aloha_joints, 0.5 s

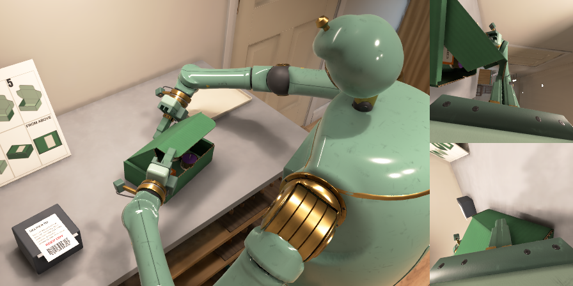R joints 69 19 -72 43 143 -77 25, 601 -74 58, 0 80 -60, 0 -60 -80, 0. L joints 21 38 -32 109 131 -41 18, 451 63 175, 30 -95 3, -12 0 99, 2. Torso joints 363. Base. Camera -27 719 954, 35 -65 -67, -84 -54 8
[0.370, 0.664, -0.564, 1.911, 2.287, -0.717, 0.314, 0.02, 1.209, 0.339, -1.248, 0.747, 2.494, -1.347, 0.432, 0.00, 0.363, 0.000, 0.000, 0.000]

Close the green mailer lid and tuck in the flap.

[0.272, 0.404, -0.353, 1.695, 2.449, -1.080, -0.306, 0.00, 1.209, 0.340, -1.249, 0.749, 2.495, -1.349, 0.433, 0.00, 0.363, 0.000, 0.000, 0.000]
